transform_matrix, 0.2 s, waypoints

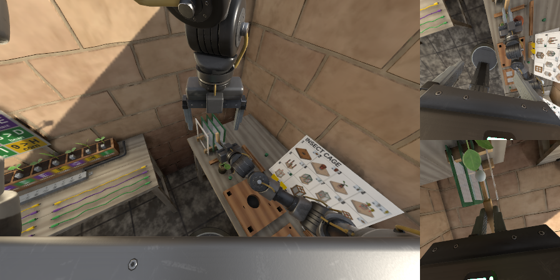R 571 -50 229, 83 42 -37, -45 89 0, 15. L 387 -9 562, 0 0 -100, 0 -100 0, 110. Base. Head 0 52. Camera 126 0 830, 62 0 -79, 0 -100 0
right matrix: -0.327 -0.451 0.830 0.571 -0.163 0.892 0.421 -0.050 -0.931 0.002 -0.366 0.229; gripper: 0.015
left matrix: 1.000 0.000 -0.001 0.387 0.000 -1.000 0.000 -0.009 -0.001 0.000 -1.000 0.562; gripper: 0.110
base: 0.000 0.000 0.000
head: 0.001 0.906

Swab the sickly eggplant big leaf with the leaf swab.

right matrix: -0.327 -0.452 0.830 0.518 -0.163 0.892 0.421 -0.066 -0.931 0.002 -0.365 0.246; gripper: 0.006
left matrix: 1.000 0.000 0.000 0.387 0.000 -1.000 0.001 -0.009 0.000 -0.001 -1.000 0.562
base: 0.000 0.000 -0.001
